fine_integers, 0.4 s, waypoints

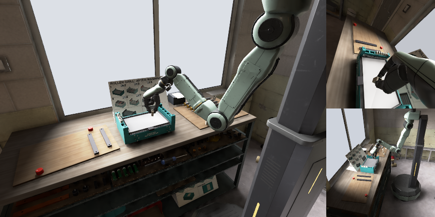R 518 291 169, 0 -1 -100, 54 84 -1, 0, tips 20 43 148, 22 66 150, 8 54 76, -13 51 67. Base. Camera -350 574 633, 83 -34 -44, -38 -92 -1
51786,29132,16931,8856,30113,-98,0,1962,4293,14778,2194,6597,14987,834,5372,7557,-1346,5096,6742,0,0,0

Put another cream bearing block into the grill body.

53796,44334,16782,1885,31392,11,0,2040,4962,14637,2292,5919,14677,831,5374,7632,-1344,5100,6734,0,0,2
